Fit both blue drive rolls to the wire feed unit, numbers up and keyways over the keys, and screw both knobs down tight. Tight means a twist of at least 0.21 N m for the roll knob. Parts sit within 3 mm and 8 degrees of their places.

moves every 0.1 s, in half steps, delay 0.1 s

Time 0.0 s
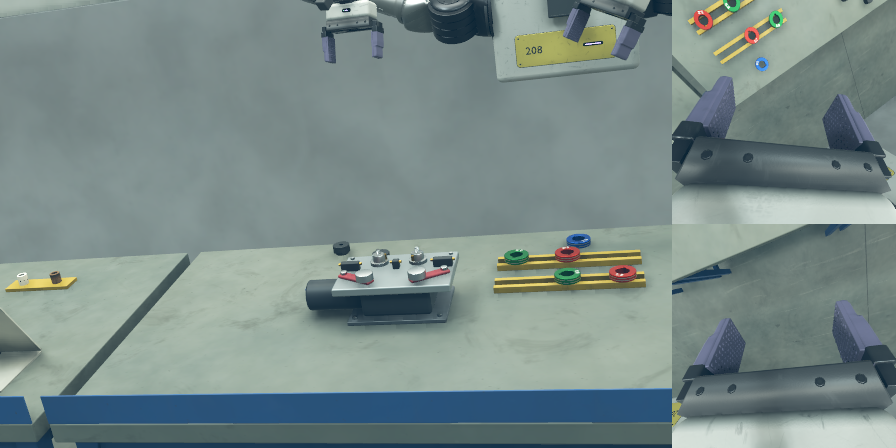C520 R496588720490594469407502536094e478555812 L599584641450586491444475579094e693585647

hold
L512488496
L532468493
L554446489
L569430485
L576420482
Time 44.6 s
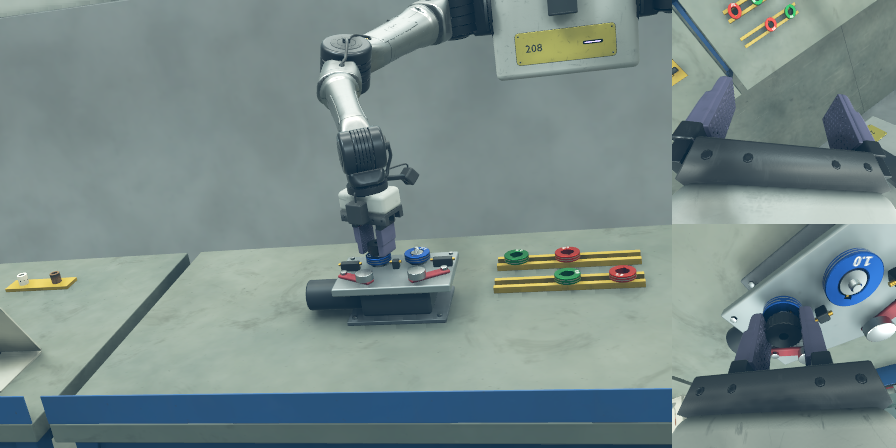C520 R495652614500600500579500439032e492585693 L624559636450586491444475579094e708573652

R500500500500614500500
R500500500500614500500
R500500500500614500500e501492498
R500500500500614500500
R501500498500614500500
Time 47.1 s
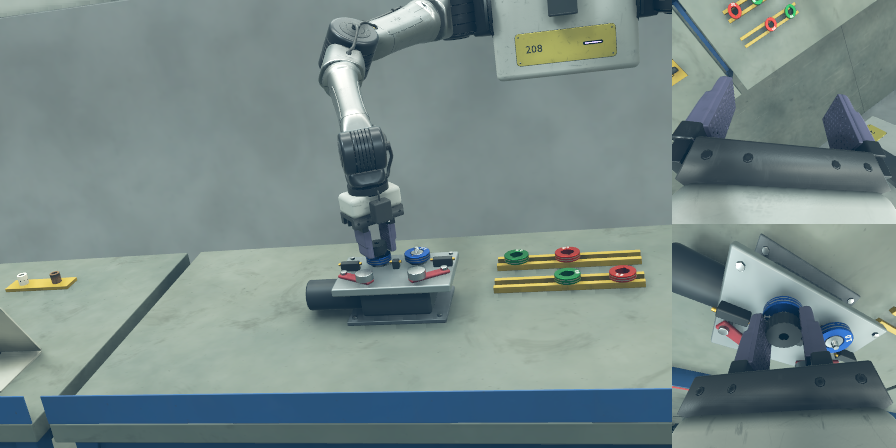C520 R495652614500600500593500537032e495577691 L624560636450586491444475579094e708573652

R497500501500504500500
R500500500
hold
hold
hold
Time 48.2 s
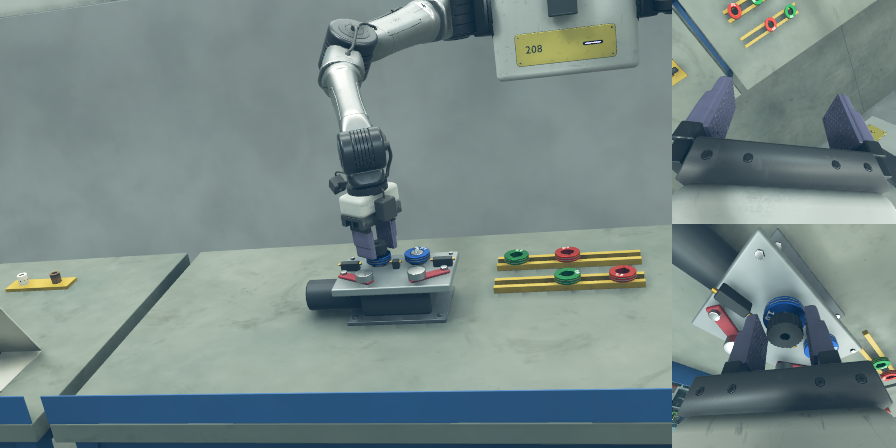C520 R495652614500600500565500576041e494578691 L624559636450586491444475579094e708573652

R500500500500386500500
R499500502500386500500
R500500500500388500500
R500500500500386500500
R500500500500386500500e501498498
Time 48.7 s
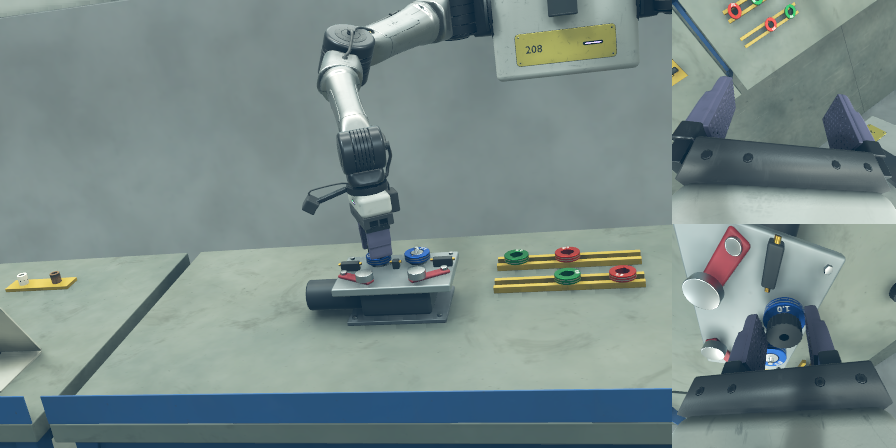C520 R495652614500600500468500595041e493581692 L624559636450586491444475579094e708573652

R500500500500386500500
R501500498499388502500
R500502500500388500500
R500500500500386500500
R500500500500386500500
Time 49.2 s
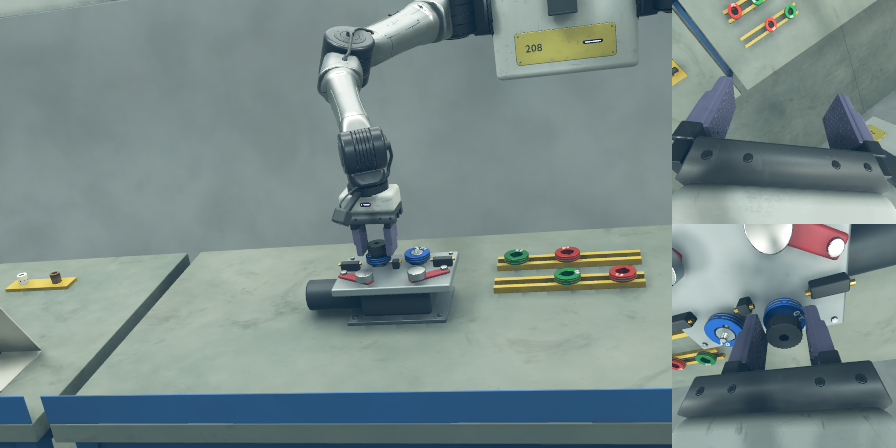C520 R495652614500600500402500520041e493581692 L624560636450586491444475579094e708573652

R500500500500386500500
R500500500500388500500
R500500500500386500500
R500500500500386500500
R500500500500386500500
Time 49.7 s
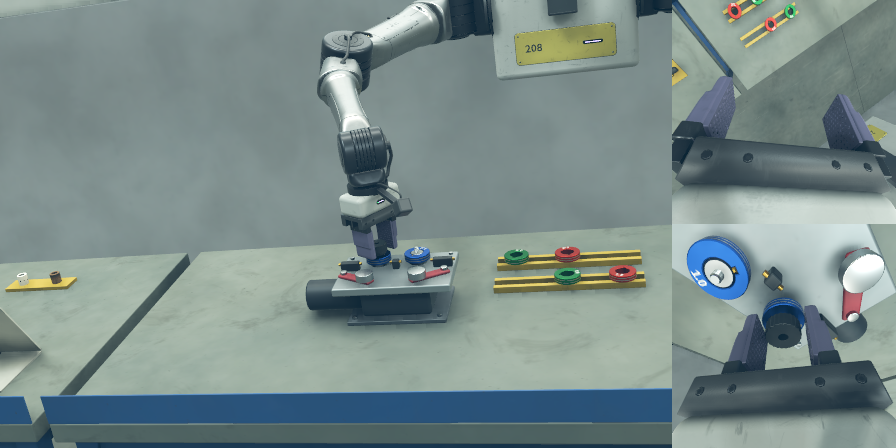C520 R495652614500600500433500426041e492583693 L624559636450586491444475579094e708573652

R499500502500386500500
R499500502500388500500
R500500500500388500500e500498500
R500500500500386500500
R501500498500386500500
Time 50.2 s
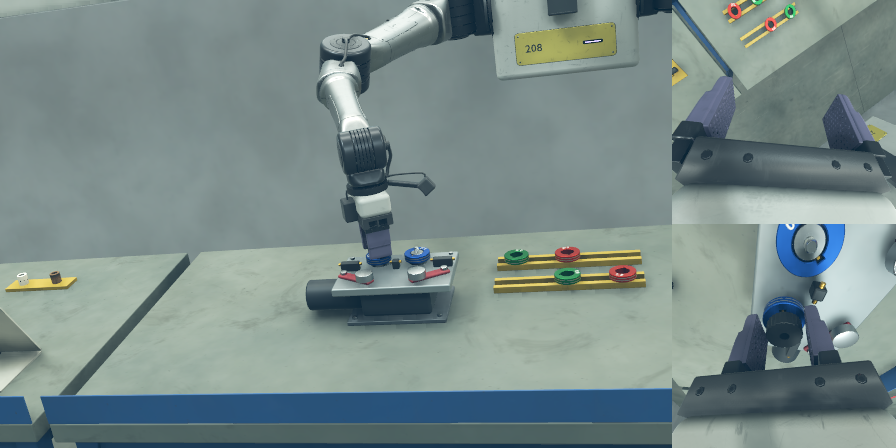C520 R495652614500600500529500404041e492584693 L624560636450586491444475579094e708573652

R500500500502386501500
R500500500502386501500
R500500500500394500500
R498500499500432500500
hold
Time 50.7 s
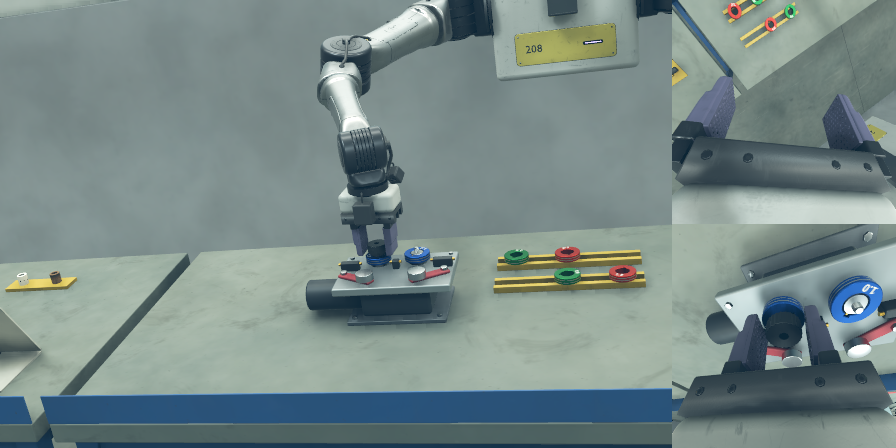C520 R495652614500600500597500475041e492586693 L624559636450586491444475579094e708573652

hold
R502500501500500500485
hold
hold
hold
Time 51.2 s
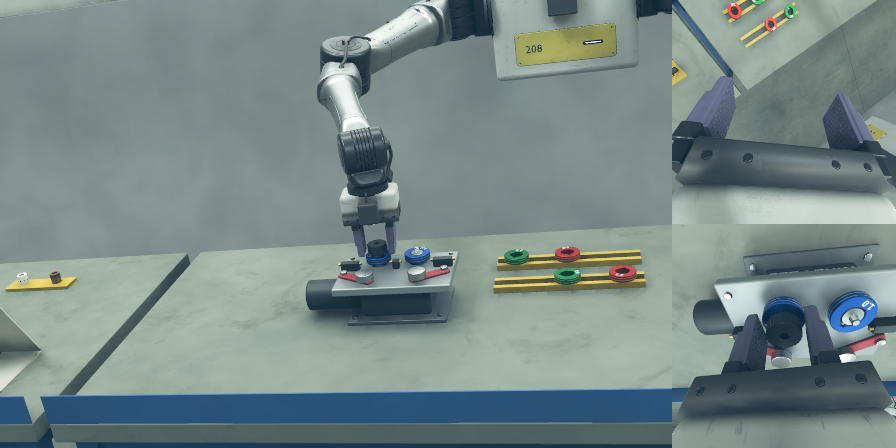C520 R495652614500600500599500487041e492586693 L624559636450586491444475579094e708573652

hold
hold
R498500499500508500493
R498500499500546500500
R498500499500588500504
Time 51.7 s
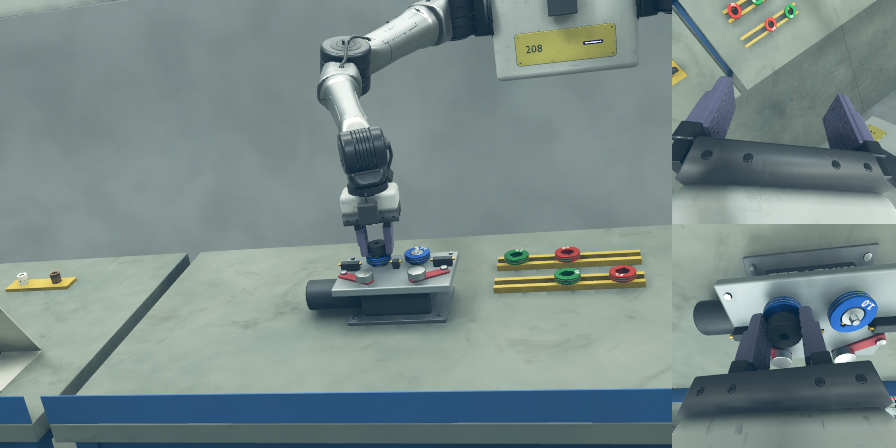C520 R495652614500600500599500485032e492586693 L624559636450586491444475579094e708573652

R498500499500610500500e503490495
R498500499500614500500
R498500499500616500500
R498500499500616500500
R498500499500614500500
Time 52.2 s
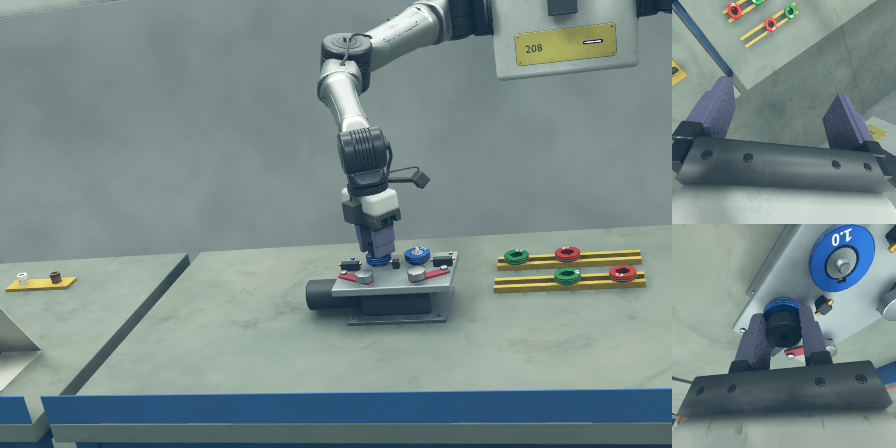C520 R495652614500600500547500412032e492584693 L624560636450586491444475579094e708573652

R498500499500614500500
R498500499500614500500
R498500499500614500500
R498500499500614500500
R498500499500614500500e503490495
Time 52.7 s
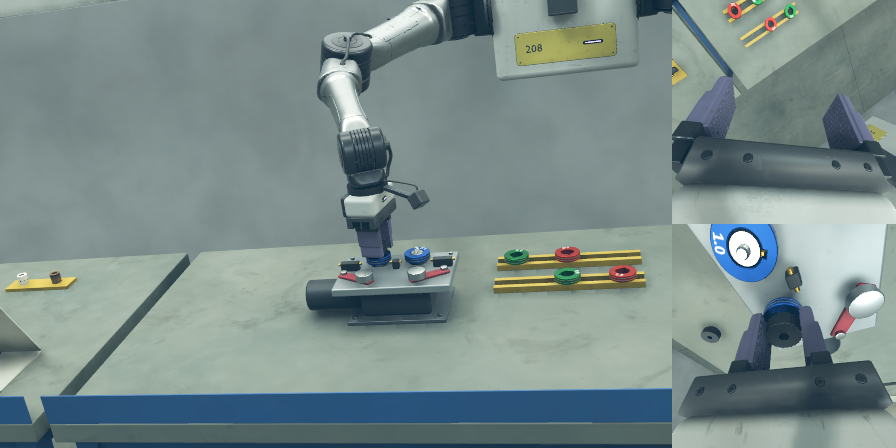C520 R495652614500600500448500415032e492584693 L624560636450586491444475579094e708573652

R498500499500614500500
R498500499500614500500
R498500499500616500500
R498500499500614500500
R498500499500614500500
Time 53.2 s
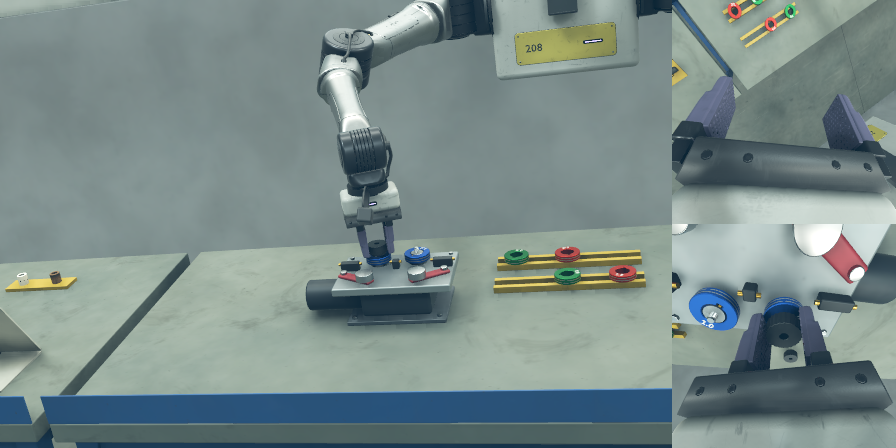C520 R495652614500600500400500502032e493582693 L624560636450586491444475579094e708573652

R498500499500614500500
R498500499500614500500
R498500499500614500500
R498500499500614500500e505488493
R498500499500614500500
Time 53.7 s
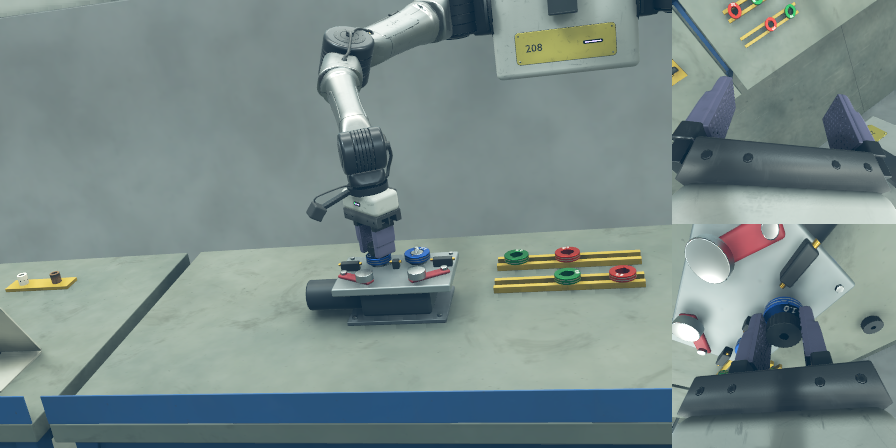C520 R495652614500600500451500587032e493581692 L624560636450586491444475579094e708573652

R498500499500614500500
R498500499500614500500
R498500499500614500500
R498500499500614500500
R498500499500614500500
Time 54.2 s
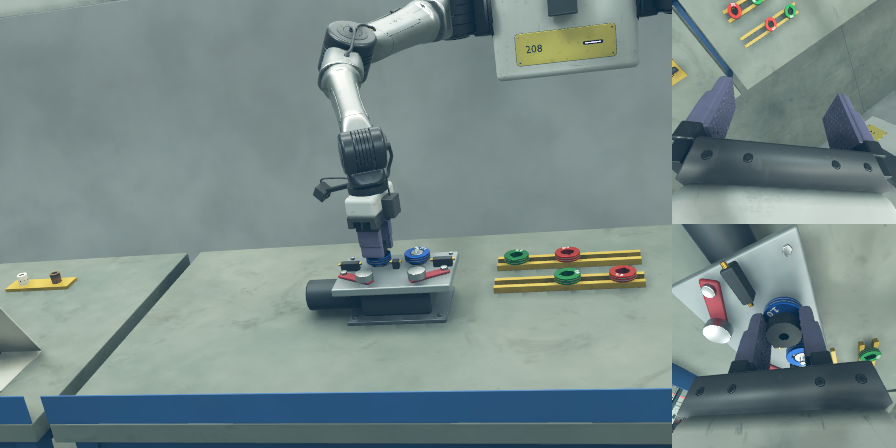C520 R495652614500600500550500586032e494579692 L624559636450586491444475579094e708573652

R498500499500606500510
R498500499500568500509
hold
hold
hold
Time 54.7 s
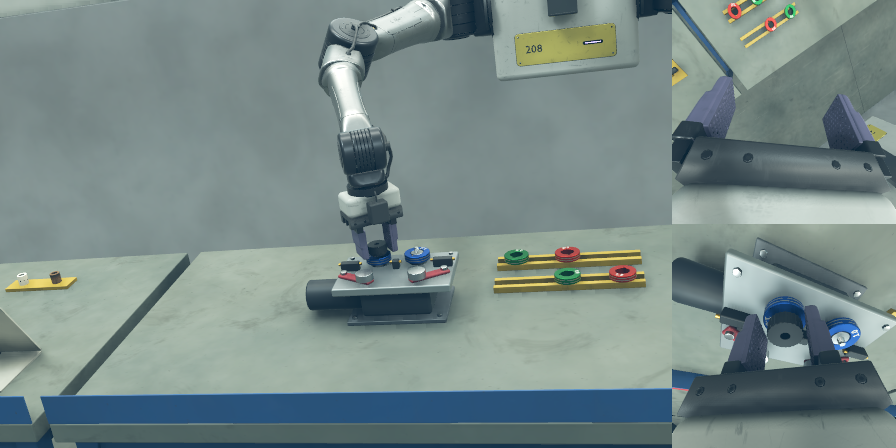C520 R495652614500600500595500532042e494578691 L624559636450586491444475579094e708573652

hold
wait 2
R500500500500456500500
R500500500500412500500
R499502502500394500500
R499502502500392500500e497502501
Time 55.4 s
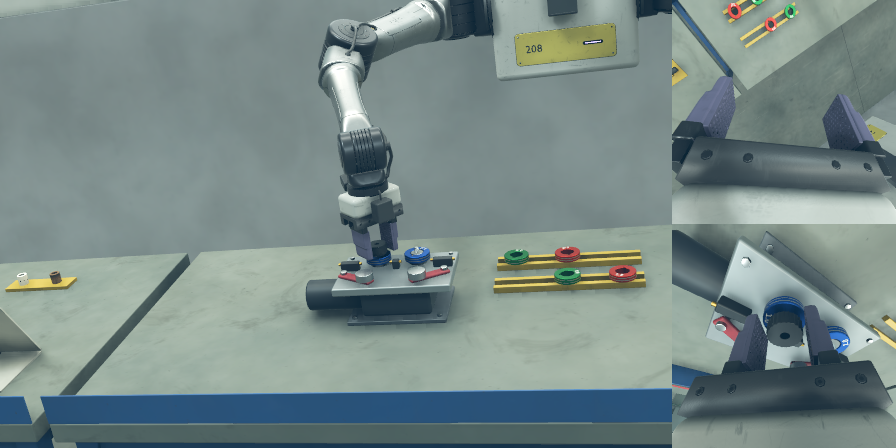C520 R495652614500600500580500559041e494578691 L624559636450586491444475579094e708573652

R500500500500392500500
R501498498500392500500
R500500500500392500500
R500500500500390500500
R500500500500392500500
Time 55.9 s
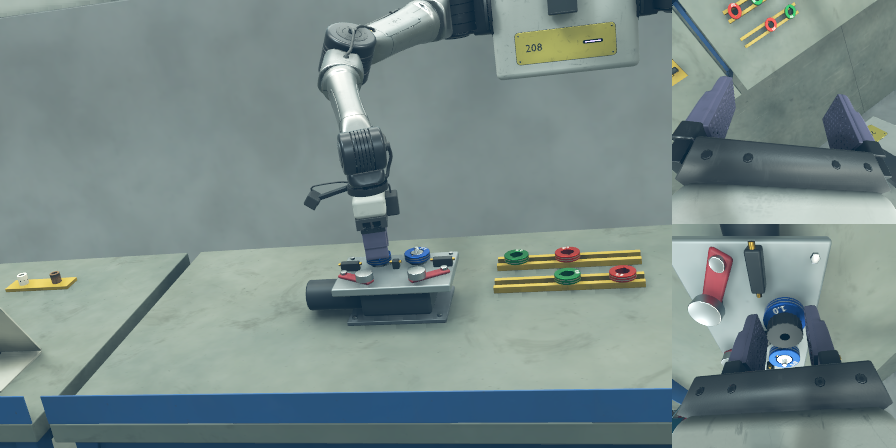C520 R495652614500600500505500600041e494580692 L624559636450586491444475579094e708573652

R501500498500392500500
R500500500500392500500
R500500500500392500500
R500500500500392500500
R500500500500390500500
